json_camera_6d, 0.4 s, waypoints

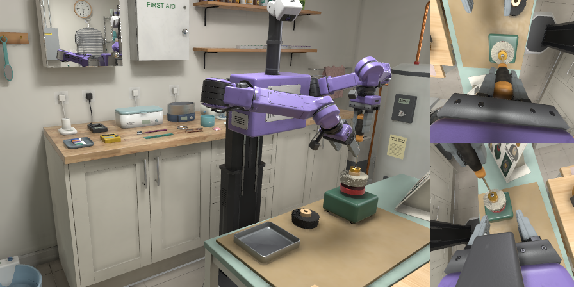R 453 19 1188, 57 58 59, 56 25 -79, 60. L 537 -57 1270, -1 96 28, -47 -25 85, 30. Base. Camera 657, 2 -96 -29
{"right": {"position": [0.453, 0.019, 1.188], "rotation": [0.601, -0.778, 0.184, 0.563, 0.248, -0.789], "gripper": 0.060}, "left": {"position": [0.537, -0.057, 1.270], "rotation": [-0.885, 0.118, -0.450, -0.465, -0.253, 0.848], "gripper": 0.030}, "base": [0.000, 0.000, 0.000]}

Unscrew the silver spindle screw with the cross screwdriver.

{"right": {"position": [0.453, 0.019, 1.188], "rotation": [0.601, -0.778, 0.184, 0.563, 0.249, -0.788], "gripper": 0.060}, "left": {"position": [0.538, -0.052, 1.271], "rotation": [-0.877, 0.126, -0.463, -0.480, -0.255, 0.839], "gripper": 0.021}, "base": [0.000, 0.000, 0.000]}
